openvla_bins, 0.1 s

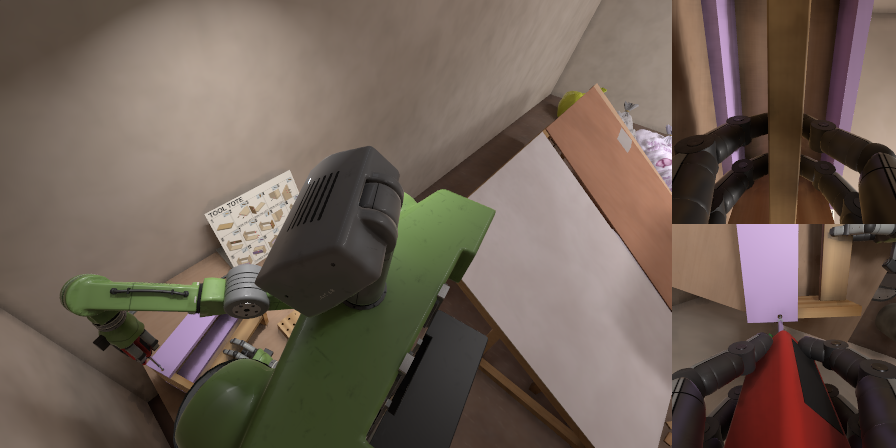R -501 320 808, -2 71 70, 91 30 -27, 17, tips 23 -15 144, 18 18 146, -18 15 145, -18 -17 145. L -351 418 1058, -91 -32 25, 3 -68 -73, 11, tips 19 13 146, 18 -13 145, -18 -13 146, -18 14 146. Base. Camera 1158, 3 -68 -74

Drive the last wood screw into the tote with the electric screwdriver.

129 128 128 128 128 128 5 128 128 128 128 128 128 128 128 128 128 128 128 128 128 128 128 128 128 0 128 128 128 128 128 128 128 128 128 128 128 128 128 128 128
